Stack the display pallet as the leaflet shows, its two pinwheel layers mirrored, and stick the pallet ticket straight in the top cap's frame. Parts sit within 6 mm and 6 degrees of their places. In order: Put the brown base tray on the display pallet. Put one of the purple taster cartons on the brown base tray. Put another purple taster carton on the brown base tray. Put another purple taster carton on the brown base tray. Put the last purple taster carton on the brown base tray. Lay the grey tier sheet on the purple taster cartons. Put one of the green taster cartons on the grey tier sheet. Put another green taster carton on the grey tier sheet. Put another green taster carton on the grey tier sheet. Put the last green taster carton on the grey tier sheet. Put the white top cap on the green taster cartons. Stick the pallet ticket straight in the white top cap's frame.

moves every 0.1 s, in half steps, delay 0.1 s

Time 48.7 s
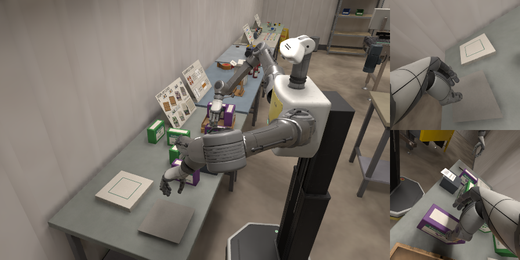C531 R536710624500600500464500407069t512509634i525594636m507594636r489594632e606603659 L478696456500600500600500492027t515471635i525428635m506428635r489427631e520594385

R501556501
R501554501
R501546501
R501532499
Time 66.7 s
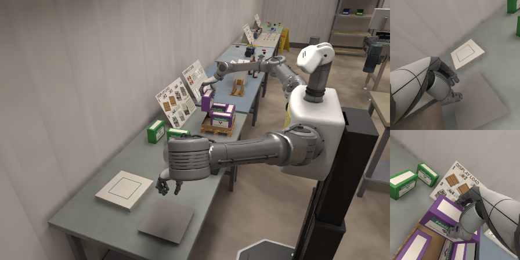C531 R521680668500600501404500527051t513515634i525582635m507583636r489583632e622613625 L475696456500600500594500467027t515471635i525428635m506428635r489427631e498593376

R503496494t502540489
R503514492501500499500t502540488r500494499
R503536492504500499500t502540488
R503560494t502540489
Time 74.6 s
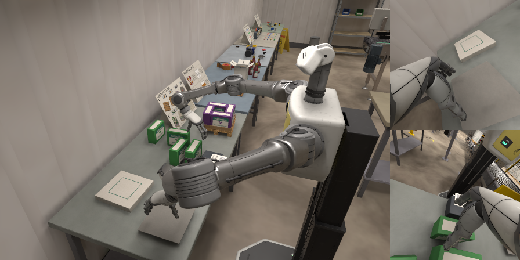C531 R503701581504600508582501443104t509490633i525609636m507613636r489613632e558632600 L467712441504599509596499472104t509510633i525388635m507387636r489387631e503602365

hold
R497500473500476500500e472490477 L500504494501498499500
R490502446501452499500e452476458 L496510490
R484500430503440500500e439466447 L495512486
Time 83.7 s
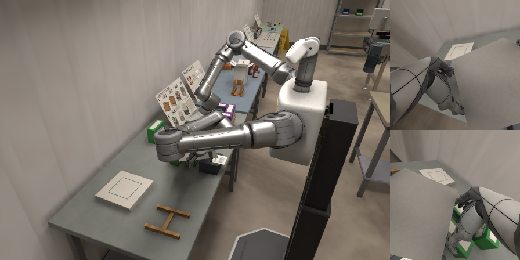C531 R500695573502598480400502500093t510498634i524609636m507604635r489605632e560577618 L507695521498598521597497524092t510501634i524393636m507393635r489395631e478627452

B532438456
B532435455
B533434454
B533434454
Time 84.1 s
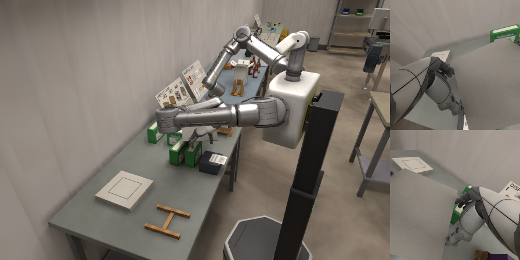C531 R510696613500598480401502511093t510498634i524609636m507604635r489605632e577577654 L511695560500598521599497513092t510501634i524393636m507393635r489395631e474627500

B533435454
B532437455
B531440457
B529444461
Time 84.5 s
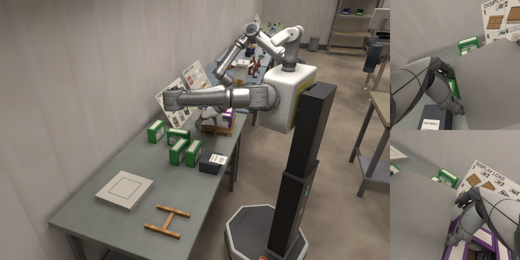C531 R527696655497598480403502523093t510498634i524609636m507604635r489605632e598577687 L521695602503598521600497500092t510501634i524393636m507393635r489395631e476627548

B526450465
B523455468
B520462472
B517469478
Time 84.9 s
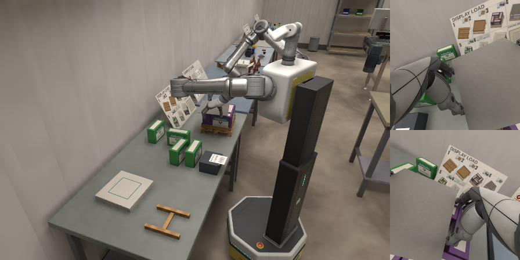C531 R543696685495598480405502532093t510498634i524609636m507604635r489605632e616577710 L532695633505598520600497491092t510501634i524393636m507393635r489395631e482627582

B513477484
B508485490
L499498496 B503493495
hold
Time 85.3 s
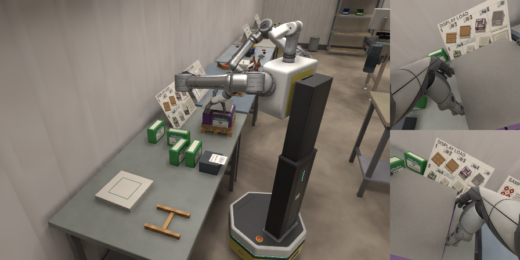C531 R549696695495598480407502536093t510498634i524609636m507604635r489605632e623577718 L537695644505598520599497487092t510501634i524393636m507393635r489395631e485627595

hold
hold
hold
hold
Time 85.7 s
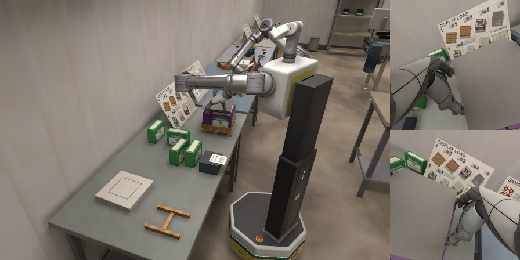C531 R549695695495598481407502536093t510498634i524609636m507604635r489605632e623577718 L536695643506598520599497487092t510501634i524393636m507393635r489395631e485627595

hold
hold
hold
R513508502 L510508507e507492519
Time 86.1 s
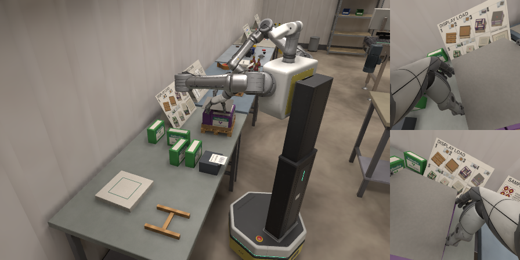C531 R549695695495598481407502536093t510498634i524609636m507604635r489605632e623577718 L536695643506598520599497487092t510501634i524393636m507393635r489395631e485627595

R520520509499504499500 L515518516501502501500e512488533
R518526508 L515524516e510488531
R510524502 L508524509500502500500e507492519
R503518494 L503520500e504490513
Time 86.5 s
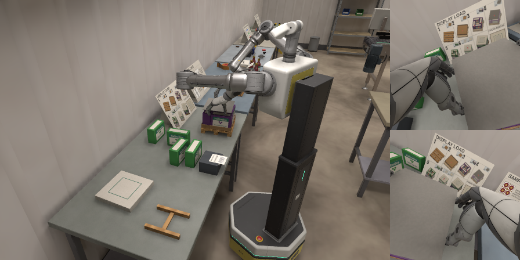C531 R551700697495598480407503537092t510498634i524609636m507604635r489605632e625581720 L538700645506598521599497486092t510501634i524393636m507393635r489395631e487625600

R500514492 L501514499e504492510
L501506499e504494507
hold
hold
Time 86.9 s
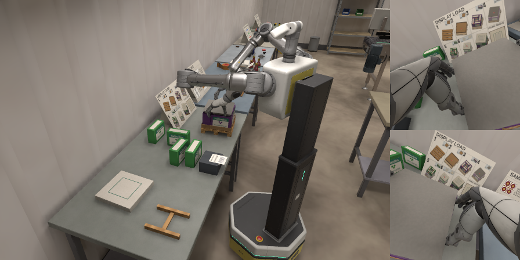C531 R551702697495598480407503537092t510498634i524609636m507604635r489605632e625583721 L538702645506598520599497486092t510501634i524393636m507393635r489395631e487625601

R500498494
hold
R500498497t500500501r500501500 L501498499t500501500i501501500r500499500e501490504
R501498501t499498500m500502500r500502500 L500498497t499504500i501499500m500498500r500497500e501480507
R503498503t499496500i501502499m500504500r500503500 L500498494t499505500i501498500r500496500e504480507
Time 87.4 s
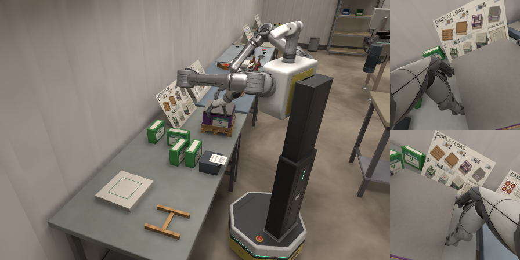C531 R551703697495598480407503537093t510497634i524609636m507605635r489606632e625583721 L538702645506598521599497486093t510502634i524393636m507393636r489394631e488623602

R504498502i500499500 L500500492t499505499m500498500e503482506
R503500503i500500499 L500500492i500499500r500498500
R503502503i500501499
R504498504 L499498493
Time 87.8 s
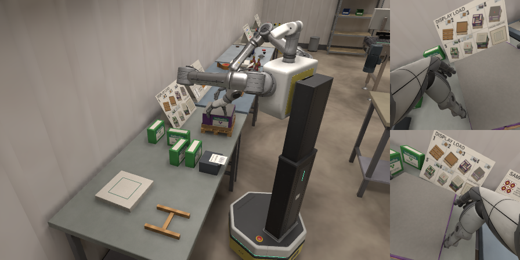C531 R552703698495598480407503537096t509494634i524604637m507608635r489608632e626583721 L538702644506598521599497486100t509507634i525391636m507391636r489391631e488621603

R504498504 L497500491
hold
L502498496
hold
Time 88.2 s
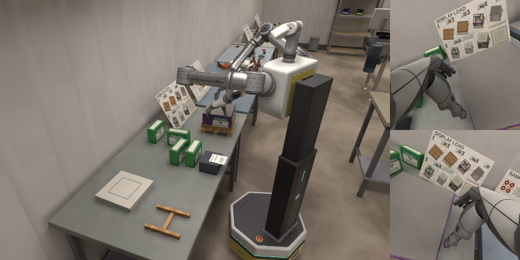C531 R552703699495598480407503537096t509494634i524603637m507608635r489608632e626583721 L538702643506598521599497486100t509507633i525391636m507391636r489391631e487621602

hold
R510498505501502501500 L500480497t500497500i500501500m500501500r500502500
R521496511503504500500 L496462496t501494501i500505500m500505500r500505500
R532492517503506500500 L486448497t501491501i500508500m500508500r500508500
R540492522504508499500 L472448496499502501500t502490500i500510500m500510500r500510500
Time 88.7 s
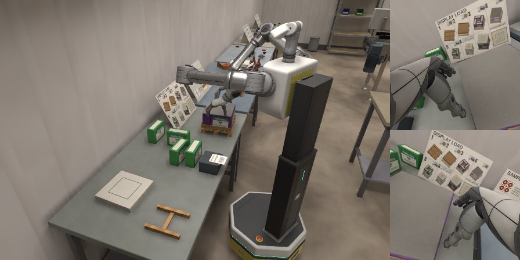C531 R554702700495598481408502539096t509494634i524603637m507608635r489608632e630583723 L537698642506598521599497486093t510503634i525395636m507394636r489394631e486615600

R551492531504512499500 L444468496496504501500t502490500i500510500m500511500r500511500
R560492537506514497500e565506519 L415494495494506503500t500499500i500501500m500501500r500505500
R562492540506514497500 L393510491494506503500t500486500i500508500m500505500r500504500
R565492540506514497500 L383516489494508503500t500499500i500501500m500502500
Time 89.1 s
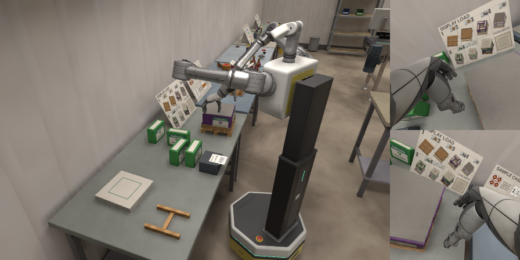C531 R565701708494599485412502547096t509494634i524603637m507608635r489608632e644584727 L523693642505598517599498483076t511495634i525403636m507403636r489405631e481606583

R567492542506514497500e572506512 L379518488494508503500t500499500i500503500m500504500
R569494547507516496500e575508509 L376518491494508503500t500495499i500504499m500504499
R571494552507516496500 L376516491494506503500t500501500i500500499m500501500
R571492552506516497500e568498499 L374514489494506503500i500499500
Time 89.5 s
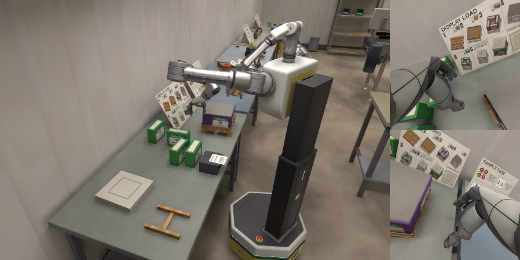C531 R578699718494599490417501556096t509494634i524603637m507608635r489608632e660584729 L498697640505599512597498478063t512488634i525409635m507408635r489406631e479602564

R566490550504514496500e571502499 L377514489494506503500
R567492547506516495500 L379518491496508504500m500499500
R567492547506516495500 L379520491494508505500
R565492546507516496500e564506492 L377520489494506505500
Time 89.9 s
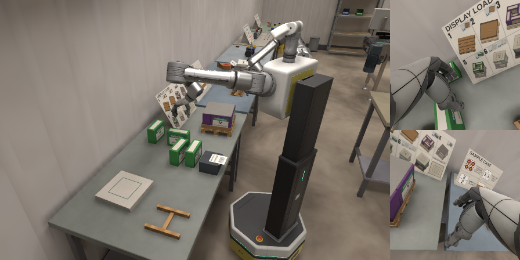C531 R592698729496600495424501565096t509494634i524603637m507608635r489608632e675584728 L472701638504600507596498472068t512491634i525407636m507407636r489406631e479601556

R562492543506514497500e563508491 L377516489496506504500
R560494537504512496500e551502487 L382514488496508504500
R551494531504510496500e534496490 L393510488496506504500e500512511
R539494524503510497500 L405510490496506504500e498512518
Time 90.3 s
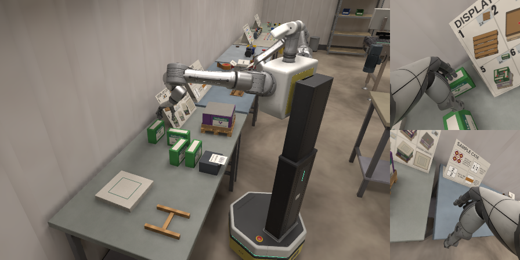C531 R605697738498600499431500572096t509494634i524603637m507608635r489608632e687585725 L447705635502600502595499467068t512491634i525407636m507407635r489406631e479603555

R528496518503508497500 L427504495
R519500512e511508498 L451504494500502503500
R511498506501502499500 L476500498
hold
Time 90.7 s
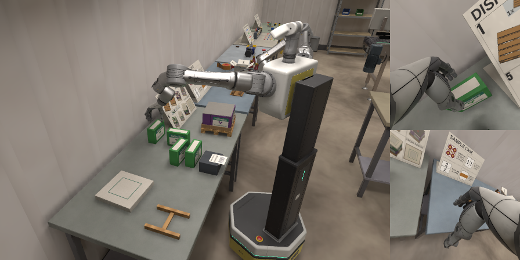C531 R610696742500600500434500575096t509494634i524603637m507608635r489608632e691585724 L433706633501600500594500465068t512491634i525407636m507407635r489406631e478604556

hold
hold
hold
hold
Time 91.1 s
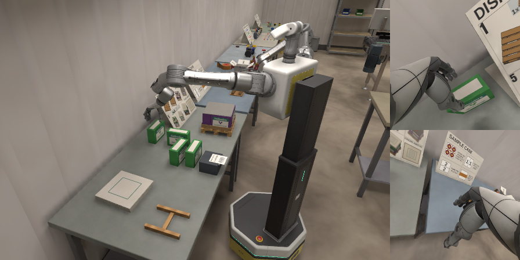C531 R610696742500600500434500575096t509494634i524603637m507608635r489608632e691585724 L433706634500600501594500465068t512491634i525407636m507407635r489406631e478604556

hold
R501500499
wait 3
L503518497499502501500
L504536496
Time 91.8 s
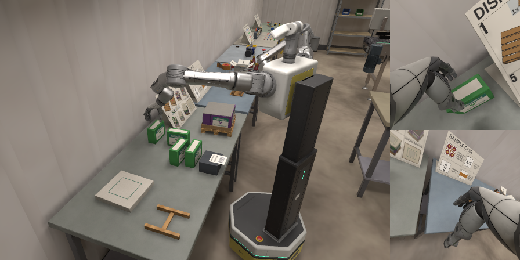C531 R610696742500600500434500575096t509494634i524603637m507608635r489608632e691585724 L433708634500600500593500464068t512491634i525407636m507407635r489406631e478605557

L503552497
L502556496
L503552497500500500500
L504540499
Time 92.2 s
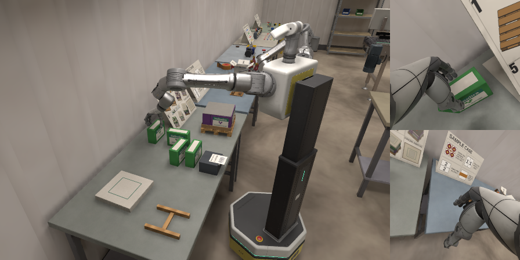C531 R610697742500600500434500575096t509494634i524603637m507608635r489608632e691585724 L433718633500600500593500464068t512491634i525407636m507407635r489406631e478612560

L504522499
hold
hold
hold
L501496499t500499500i500503500m500504500r500503500
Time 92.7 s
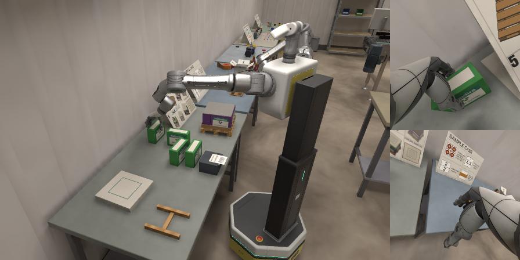C531 R610696742500600500434500575096t509494634i524603637m507608635r489608632e691585724 L433721633500600500593500464068t512491634i525407636m507407635r489406631e478614561

Lt501496500i500506500m500507500r500507500
L501496499t501492500i500509500m500510500r500510500
Lt502490500i500510500m500511500r500511500
L501498499t502490500i500511500m500500499r500511500
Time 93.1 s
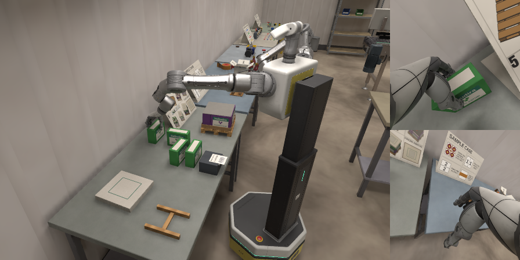C531 R610697742500600500434500575096t509494634i524603637m507608635r489608632e691585724 L433721633500600500593500464054t513485635i525415636m507415636r489416632e478613561

Lt500501499i500501499m500501499r500501500
R503498497 Lt501486498i499506499m500504499r500502499
L504496499t502471494i499514497m500509499r500505499
L504478499t503462490i499521496m500512498r500506499
L504452499t503463490i499521496
